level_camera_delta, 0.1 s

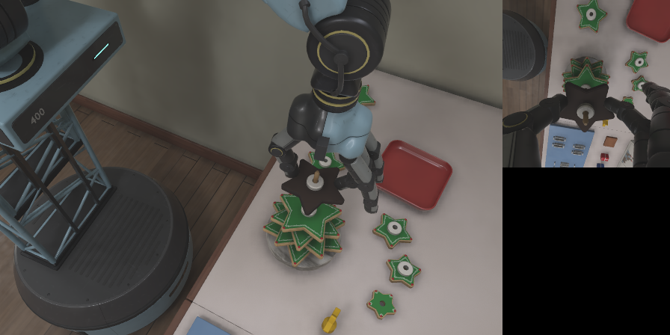R 108 551 380, 0 100 0, 95 0 -30, 59, tips 0 -42 176, 30 96 176, 0 40 178, -30 94 176. Camera 759, 0 81 58, 100 0 0

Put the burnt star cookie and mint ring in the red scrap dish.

R500486500500500500485t500511498i500500500m500485497r500500500
